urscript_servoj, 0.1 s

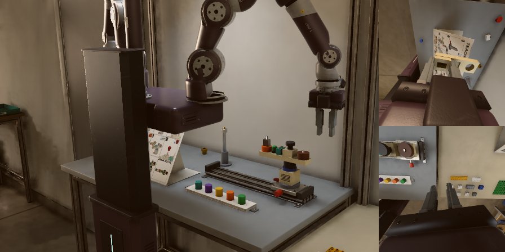R joints 58 15 33 100 0 32 109, 250 -490 282, 0 0 -100, 22 -98 0, 25. L joints 66 3 24 121 -1 32 17, 174 451 336, 0 1 -100, 99 -12 0, 38. Torso joints 911. Base. Camera -913 -1080 623, 69 69 -24, 70 -71 -3
servoj([1.0092, 0.2606, 0.5783, 1.7482, 0.0031, 0.5507, 1.9100]) # right
rq_move(187) # right
servoj([1.1596, 0.0464, 0.4203, 2.1088, -0.0095, 0.5566, 0.2959]) # left
rq_move(153) # left
set_torso([0.911])
set_base([0.000, 0.000, 0.0000])

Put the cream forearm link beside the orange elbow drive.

servoj([1.0100, 0.2617, 0.5778, 1.7472, 0.0049, 0.5525, 1.9078]) # right
servoj([1.0148, -0.0468, 0.4453, 2.2235, 0.0114, 0.5184, 0.4213]) # left
rq_move(180) # left
set_base([0.000, 0.000, 0.0001])
